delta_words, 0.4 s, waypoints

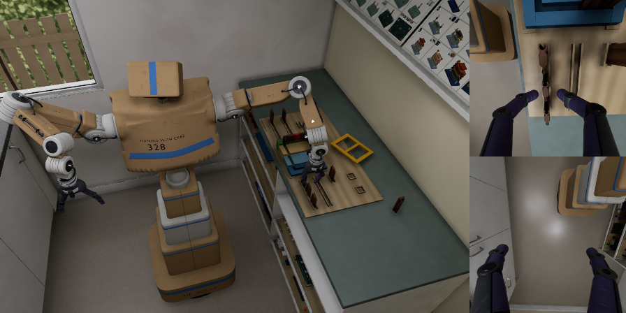R -595 1121 808, 0 100 0, 96 0 27, 126, tips 0 -74 146, 0 74 147. L 348 1291 1061, 0 100 1, 97 0 26, 30, tips 0 23 146, 0 -23 147. Base. Camera 1390, 0 72 69, 100 1 0

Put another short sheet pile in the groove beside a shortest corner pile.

R right 0 L left 2 down 26 near 4 cw 1 open 1t500500499i500500500
